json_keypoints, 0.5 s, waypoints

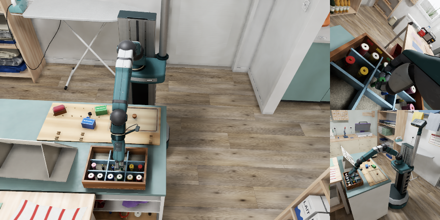R 783 29 67, 0 0 -100, 100 2 0, 12, tips 15 31 125, 21 57 125, 4 59 126. Base. Camera 1401 212 1133, -68 0 -73, -5 100 6
{"arm": {"points": [782.4, 29.0, 187.4, 767.0, 28.9, 67.4, 798.9, 29.5, 67.5], "thumb": [15.2, 31.3, 125.0], "index": [20.8, 57.3, 125.2], "middle": [3.8, 59.1, 125.9]}, "base": [0.0, 0.0, 0.000]}

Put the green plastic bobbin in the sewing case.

{"arm": {"points": [781.9, 29.8, 180.4, 772.4, 29.8, 60.4, 792.4, 30.2, 60.5], "thumb": [14.7, 40.5, 122.7], "index": [20.5, 53.5, 124.0], "middle": [4.8, 53.3, 123.2]}}
